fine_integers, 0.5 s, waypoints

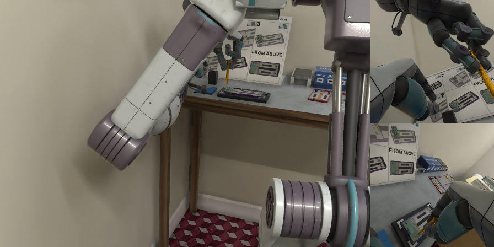R 585 259 939, -1 -9 -100, 30 -95 8, 0, tips 24 46 153, 26 70 155, 9 56 79. L 672 355 904, 88 -31 -36, -41 -10 -91, 0, tips 22 -45 154, 25 -71 155, 9 -54 93. Base. Camera -817 214 1254, 92 13 -37, 15 -99 3
58519,25879,93867,30215,4601,-399,0,2390,4649,15320,2622,6952,15517,908,5555,7866,67250,35489,90367,-14847,16514,-13431,0,2201,-4530,15369,2465,-7084,15502,864,-5450,9263,0,0,0

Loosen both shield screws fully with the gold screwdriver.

58519,25879,93667,28997,9687,-113,0,2716,6516,14653,2824,5025,14725,909,5559,7928,67295,35394,90223,-14880,16504,-13370,58,2184,-4540,15368,2429,-7167,15496,860,-5419,9276,10,42,-1
